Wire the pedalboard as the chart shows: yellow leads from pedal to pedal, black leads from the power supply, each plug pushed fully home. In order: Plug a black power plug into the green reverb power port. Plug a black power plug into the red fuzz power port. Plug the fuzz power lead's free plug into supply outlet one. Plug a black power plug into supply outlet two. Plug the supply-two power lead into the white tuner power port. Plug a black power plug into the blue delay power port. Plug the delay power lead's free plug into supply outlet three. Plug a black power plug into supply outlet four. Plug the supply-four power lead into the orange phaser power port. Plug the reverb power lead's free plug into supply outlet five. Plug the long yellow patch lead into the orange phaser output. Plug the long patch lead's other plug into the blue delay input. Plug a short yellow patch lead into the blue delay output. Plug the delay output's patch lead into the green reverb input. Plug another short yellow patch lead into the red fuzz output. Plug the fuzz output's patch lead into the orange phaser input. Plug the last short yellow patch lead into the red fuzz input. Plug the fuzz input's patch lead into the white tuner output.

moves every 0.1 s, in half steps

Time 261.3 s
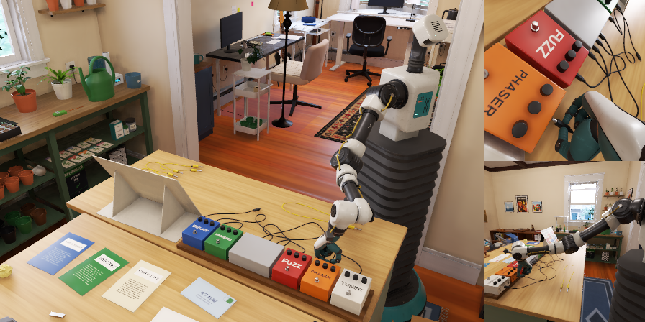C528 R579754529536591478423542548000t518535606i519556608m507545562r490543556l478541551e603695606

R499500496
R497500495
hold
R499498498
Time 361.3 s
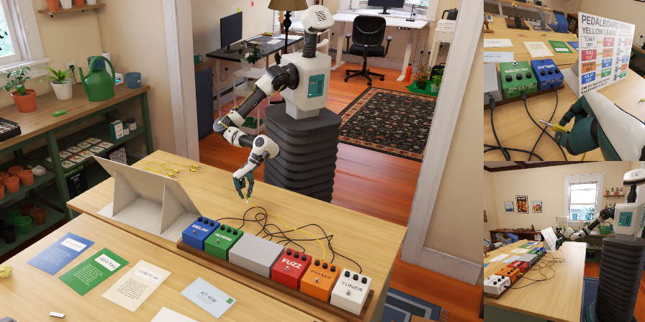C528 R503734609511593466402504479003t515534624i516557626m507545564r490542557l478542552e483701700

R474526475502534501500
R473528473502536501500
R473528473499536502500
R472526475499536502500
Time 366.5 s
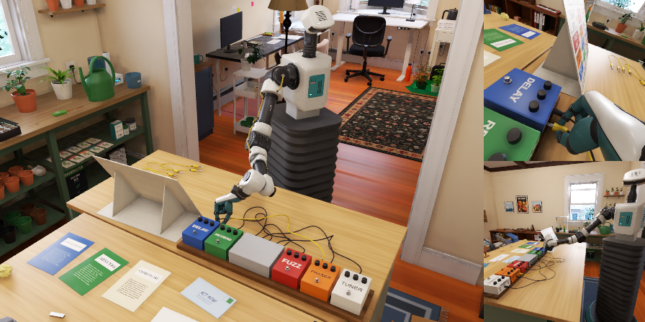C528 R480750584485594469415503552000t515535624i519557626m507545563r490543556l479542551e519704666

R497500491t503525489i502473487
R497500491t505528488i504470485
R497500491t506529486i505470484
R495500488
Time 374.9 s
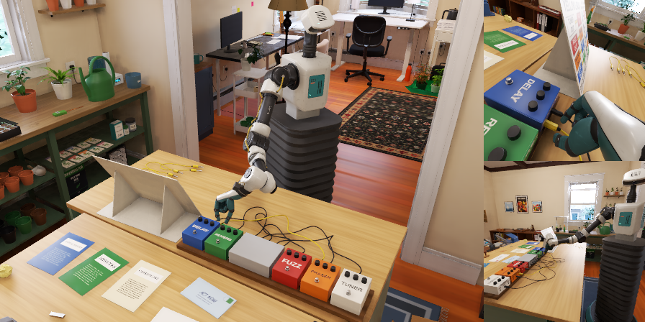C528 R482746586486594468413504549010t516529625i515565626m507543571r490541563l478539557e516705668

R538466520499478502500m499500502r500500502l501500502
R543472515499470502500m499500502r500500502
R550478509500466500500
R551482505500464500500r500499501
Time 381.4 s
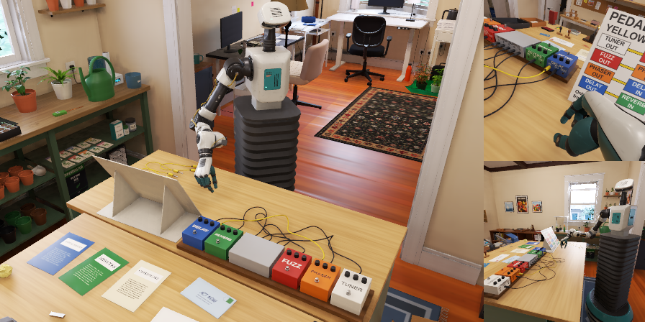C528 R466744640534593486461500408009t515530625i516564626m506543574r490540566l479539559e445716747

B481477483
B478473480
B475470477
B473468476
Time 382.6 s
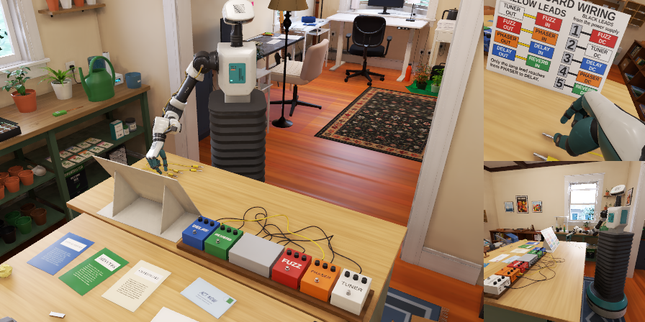C528 R404744679531593479445500417009t515530625i516564626m506543574r490540566l479539559e404716787

B491489492
hold
hold
hold
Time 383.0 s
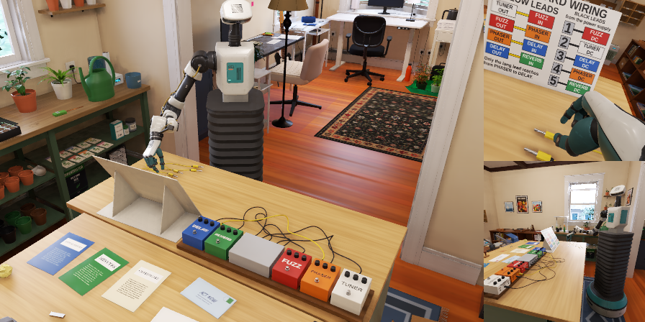C528 R401744681531593479444500417009t515530625i516564626m506543574r490540566l479539559e402716791

hold
hold
hold
R499502502
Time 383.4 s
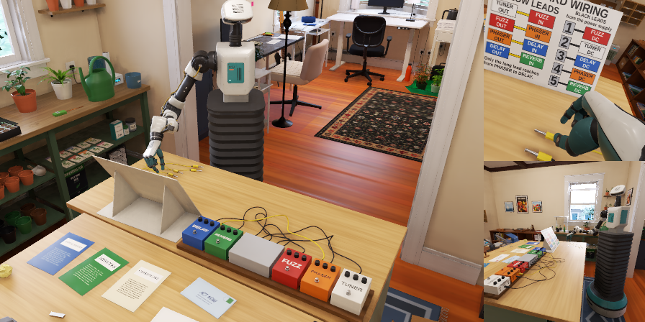C528 R401744680531593479444500417009t515530625i516564626m506543574r490540566l479539559e401716791

hold
hold
R504504499t500498500i500502500
R502508499
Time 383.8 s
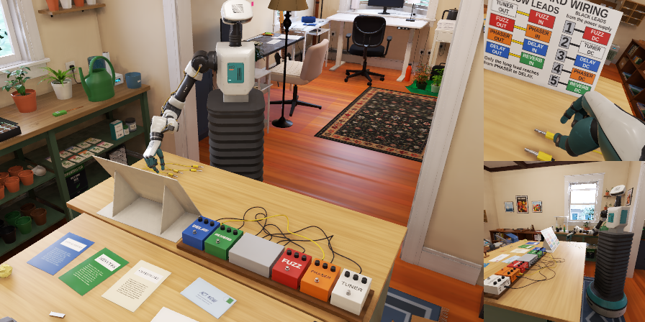C528 R402744681531593479444500417010t515529625i516565626m506543574r490540566l479539559e401716791

R502512499
R502514499i499501500
R504518499500498500500
R504522499
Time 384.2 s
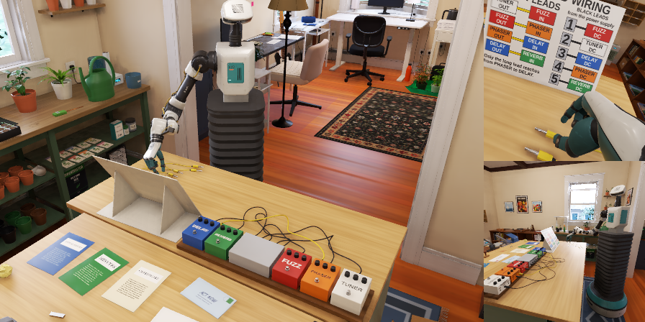C528 R402747680531593479445500417012t515528625i515566626m506543574r490540566l479539559e403717791

R504524499
R503524497
R503524497500498500500
R504524499
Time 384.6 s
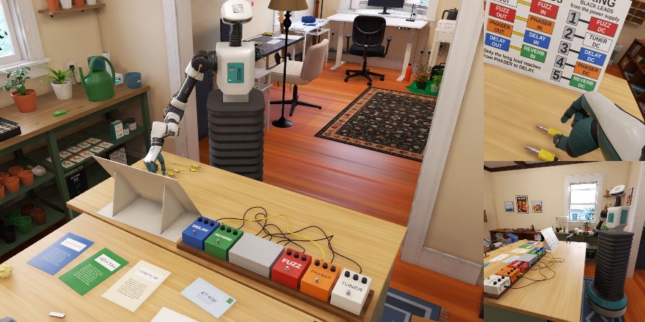C528 R402751680531593480446500416012t515528625i515566626m506543574r490540566l479539559e405718791

R504522499
R504524499502500501500
R505524497
R507522498
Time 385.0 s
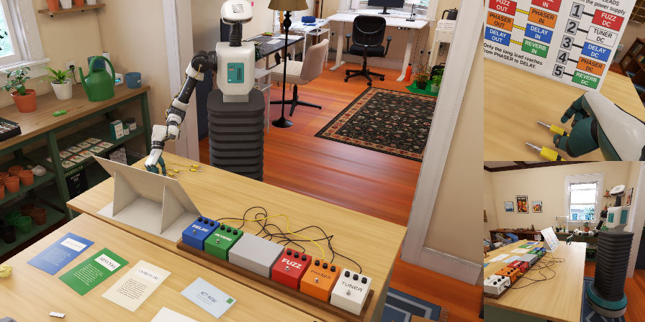C528 R403756680532593481446501416012t515528625i515566626m506543574r490540566l479539559e408720790

R504520499
R504518499
R502514499
R502510499
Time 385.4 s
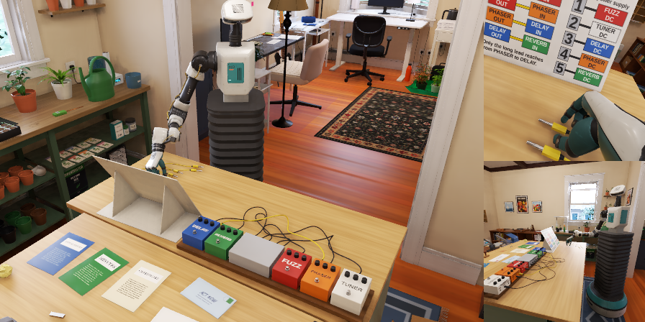C528 R403758679531593481446501416012t515528625i515566626m506543574r490540566l479539559e410721790

hold
Rt499500499
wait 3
Rt500504500i501495500
Ri500495500
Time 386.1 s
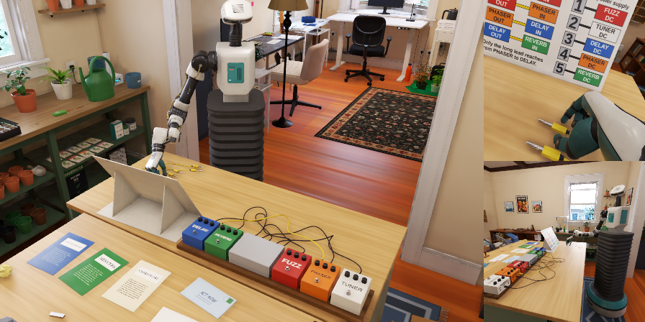C528 R403758679531593480446500416011t515528624i515565626m506543574r490540566l479539559e410721790

Ri500495500
Rt500503500i500494500
Rt500503501i501494500
Rt500503500i501493499
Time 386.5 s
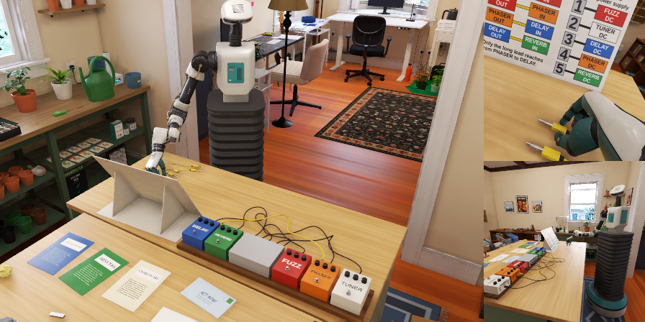C528 R403758679531593480446500416004t515532624i516559626m506543574r490540566l479539559e410721790

Ri501492499
Rt500504499i501494498
R504502501t500509497i501489496m500500498r500501498l500500498
R504498501t501515495i502485494m501500497r500500497
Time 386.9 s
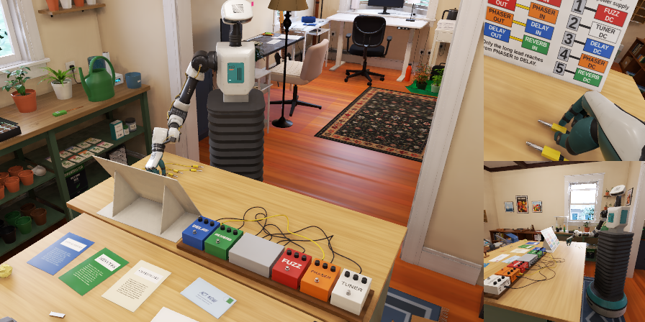C528 R403758679531593480446501416002t515533625i516557626m506543573r490540566l479539559e410721790

R502492501t501516495i503484494l501500497
R502486501t501511496i502489496m500500497r500500497
R502482501t501507498i501494498m500500497r500500497l501501498
R502480501m500500497l500500498
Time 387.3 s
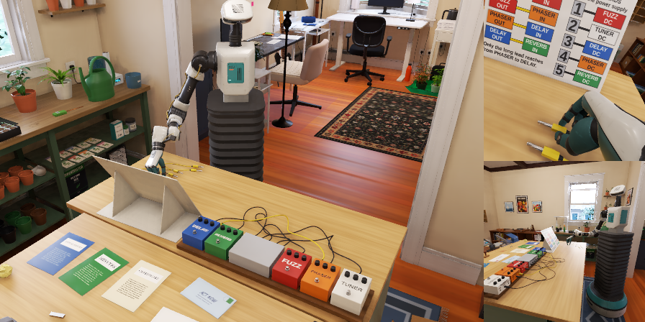C528 R403756680531593481446501416002t515533624i516556626m506543570r490540562l480539556e409720790

R502480499m500500497r500500497l500500498
R501482498m500500497l500500498
R501486498
R500490500m500501498r500501498l500501499
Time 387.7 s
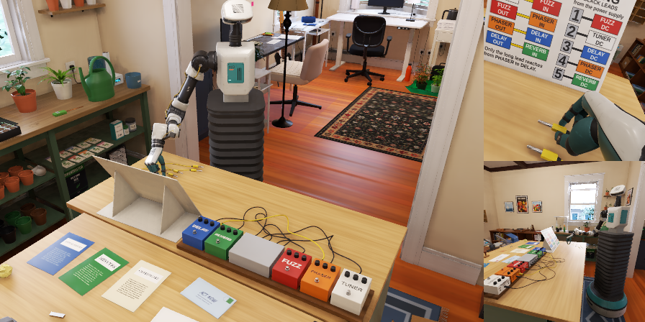C528 R403752679531593481446501416002t515533624i516557626m507544566r490540559l479540553e407719789

R502496501
hold
Rm500500499r499502499l500501499
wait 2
R504494499
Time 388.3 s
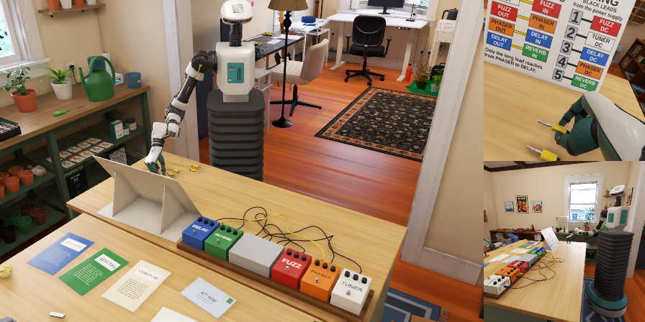C528 R403751679531593481446501416003t515533624i516557626m507544565r490542557l478541552e407719790

R504484499
R504464499498500499500
R507450498497502497500
R511436499495508496500
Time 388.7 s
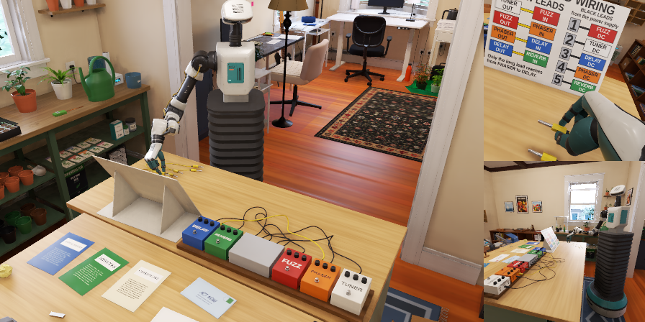C528 R403747679532593480446500416003t515533624i516557626m507544564r490542557l478541552e404717789

R513428500492512493500
R515424500488516492500
R515424500486518490500
R517424499485522489500
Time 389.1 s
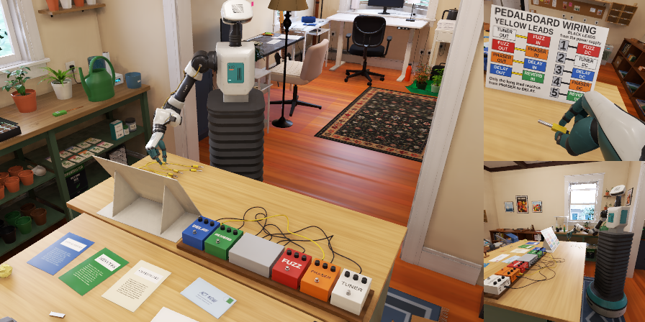C528 R406730679534589469437497422003t515533624i516557626m507544564r490542557l478541552e400715790

R517424499483522488500
R519426499483522488500
R516426501483522488500
R517426499485522489500
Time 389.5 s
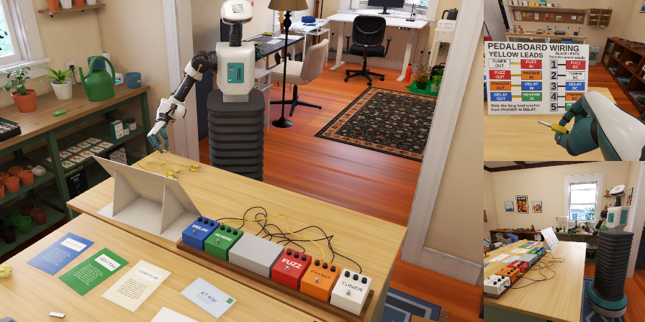C528 R408717678535583456427495432003t515533624i516557626m507544564r490542557l478541552e401715789

R518424497485522489500
R520426498483522488500
R521428498482522490500
R521426498482522490500
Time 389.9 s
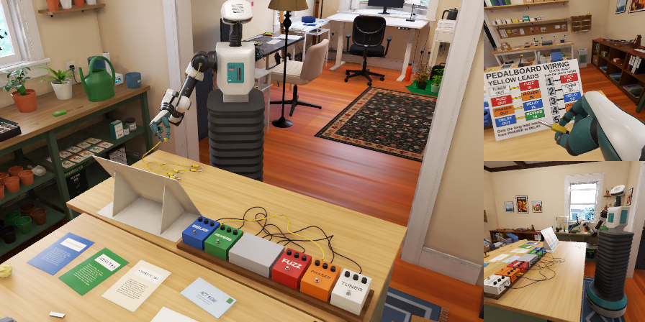C528 R411701677534574442417494444003t515533624i516557626m507544564r490542557l478541552e409719782

R521424498485522489500t502508498i501492498
R521424500485524489500i501493498
R521426500483524488500
R521428500483522488500t502510497i502491496m500500499r500500499
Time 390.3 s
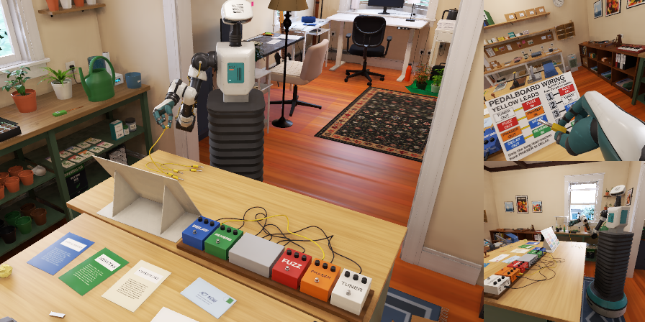C528 R415684677528563427408495461003t516533624i516557626m507544564r490542557l478541552e426723768

R519426499483522488500t501508498i501492497l500500499
R520424498484522491500t501507498i501493498
R518426497484522491500
R516428496486522492500i501493498l500500501
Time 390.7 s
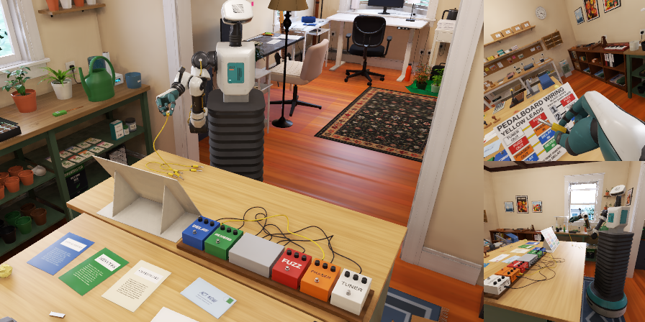C528 R418669676520552417403498475003t516533624i516557626m507544563r490542556l478541551e445718753

R510430495485520493500m500500501r500500501
R507434492487518496500
R504440493489514497500
R504456495492510498500
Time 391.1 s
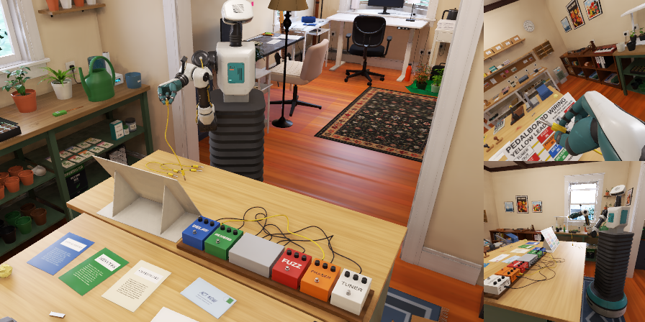C528 R419655674511544411401501487003t516533624i516557626m507544564r490542557l478542552e456710742

R501474498496506501500
R502488499498504501500
hold
R504500501
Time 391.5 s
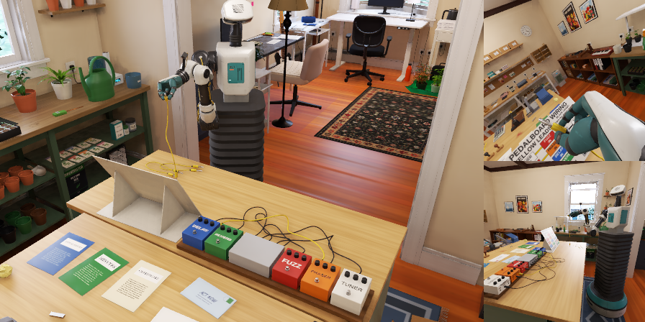C528 R419651673509542410400500491003t516533624i516557626m507544564r490542557l478542552e458707739

hold
hold
hold
hold
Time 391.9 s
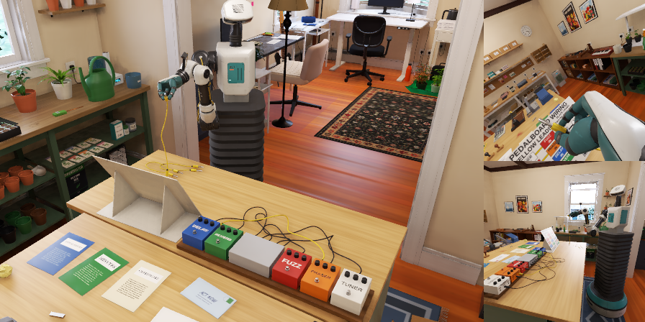C528 R418651673509542410400500491003t516533624i516557626m507544564r490542557l478542552e458708739

R503500505
hold
hold
hold
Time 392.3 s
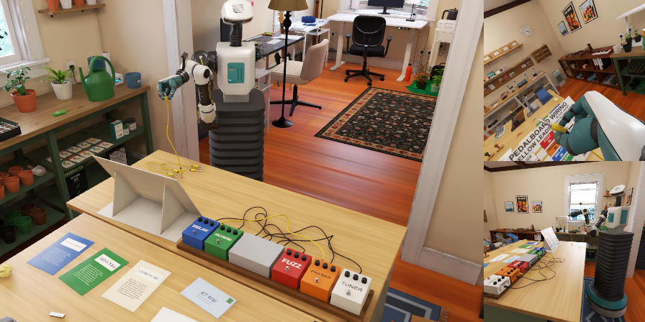C528 R418651674509542410400500491003t516533624i516557626m507544564r490542557l478542552e458708739

hold
hold
hold
hold
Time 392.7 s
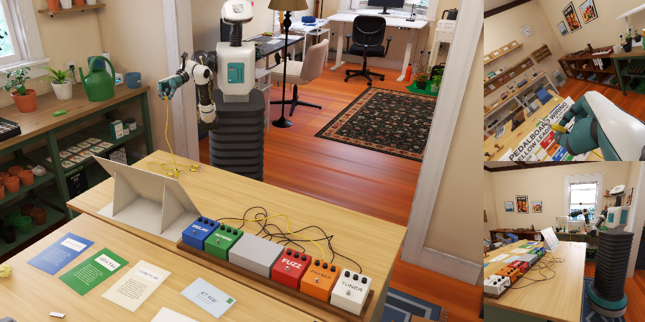C528 R418651674509542410400500491003t516533624i516557626m507544564r490542557l478542552e458708739

hold
hold
hold
hold
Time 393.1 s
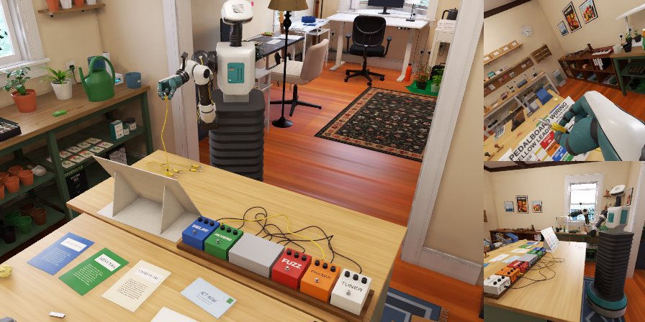C528 R418651674509542410400500491003t516533624i516557626m507544564r490542557l478542552e458708739

hold
hold
hold
hold
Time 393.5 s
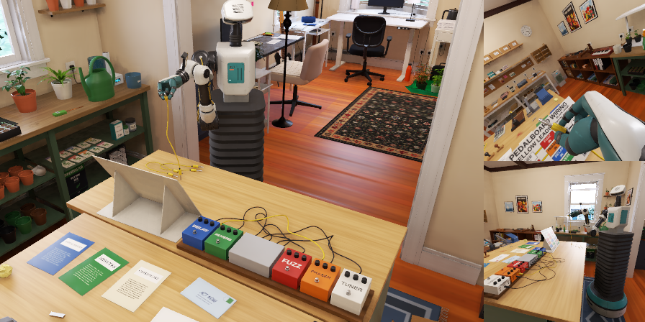C528 R418651674509542410400500491003t516533624i516557626m507544564r490542557l478542552e458708739

hold
hold
hold
hold
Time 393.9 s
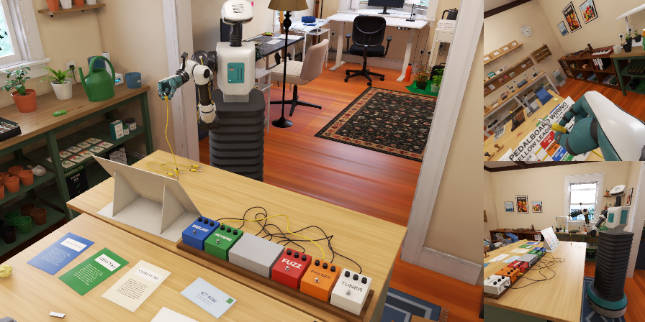C528 R418651674509542410400500491003t516533624i516557626m507544564r490542557l478542552e458708739

hold
hold
hold
hold
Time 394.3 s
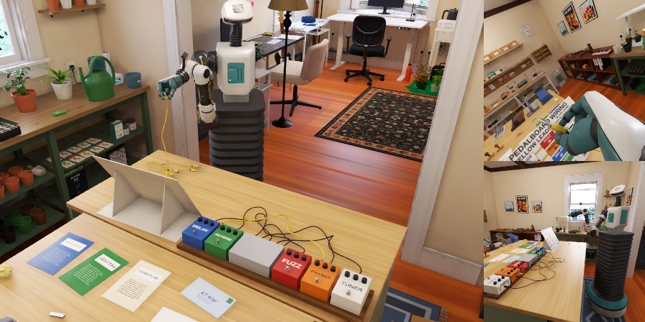C528 R418651674509542410400500491003t516533624i516557626m507544564r490542557l478542552e458708739

hold
hold
hold
hold
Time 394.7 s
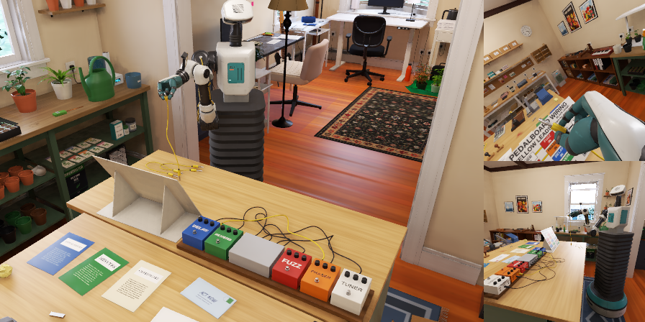C528 R418651674509542410400500491003t516533624i516557626m507544564r490542557l478542552e458708739

hold
hold
hold
hold
